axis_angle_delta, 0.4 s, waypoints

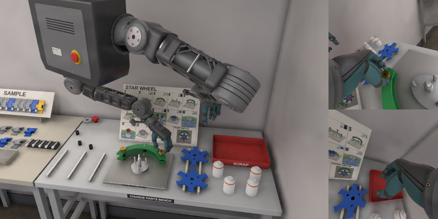R 380 -319 211, 0 0 -100, 100 0 0, 40, tips 15 19 125, 24 74 125, 6 74 125, -10 40 66. L 216 -174 73, -2 -6 -100, -14 99 -5, 23, tips 16 -25 124, 24 -64 126, 6 -63 125, -10 -43 56. Base. Camera -622 -822 860, 70 53 -48, 60 -80 0

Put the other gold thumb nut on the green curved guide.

right position: 0.0 0.0 0.0; rotation: 0.65 0.76 0.04 0.1; thumb: 0.0 0.0 0.0; index: 0.0 0.0 0.0; middle: 0.0 0.1 0.0; ring: 0.0 0.0 0.0
left position: -0.1 0.1 -0.1; rotation: -0.06 0.02 -1.00 6.1; gripper: 5.8; thumb: -0.1 1.4 0.0; index: 0.0 -2.2 -0.1; middle: 0.0 -1.8 0.1; ring: 0.0 0.1 0.5
base: 0.0 0.0 0.0
